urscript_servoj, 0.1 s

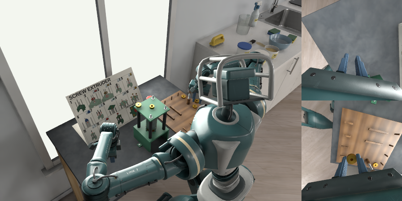R joints 111 64 -103 134 100 -88 -45, 323 -225 153, 1 0 -100, 91 42 1, 27. L joints 115 79 -123 124 -92 80 101, 352 340 84, 1 0 -100, 84 -54 1, 22. Torso joints 356. Base. Camera -268 654 1090, 55 -49 -68, -65 -76 2
servoj([1.9301, 1.1107, -1.8026, 2.3456, 1.7367, -1.5273, -0.7862]) # right
rq_move(192) # right
servoj([2.0059, 1.3855, -2.1454, 2.1700, -1.5982, 1.3959, 1.7616]) # left
rq_move(204) # left
set_torso([0.356])
set_base([0.000, 0.000, 0.0000])

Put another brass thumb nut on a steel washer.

servoj([1.9386, 0.9335, -1.7314, 2.2499, 1.8158, -1.5403, -1.0302]) # right
rq_move(255) # right
servoj([2.0063, 1.3864, -2.1453, 2.1701, -1.5977, 1.3959, 1.7607]) # left
